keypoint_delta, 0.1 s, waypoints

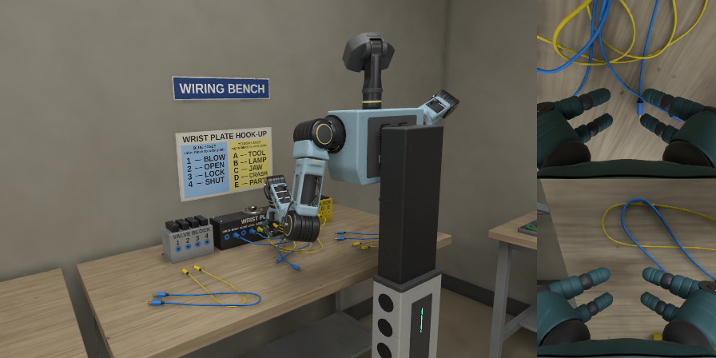R 554 461 1593, 4 100 -7, -83 -1 -56, 34, tips 19 -25 110, 19 25 109, -19 26 110, -19 -25 109. L 27 500 1358, 4 100 8, 83 1 -55, 35, tips 19 25 110, 19 -25 110, -19 -25 109, -19 25 110. Base. Camera 574, -1 19 98, 100 3 0

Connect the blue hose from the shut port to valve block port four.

R500500499503499503496499498t500499500i500500500m500501500r500498501 L515503471503500527477500475t500501500i500499500m500500500r500501500 B500500500
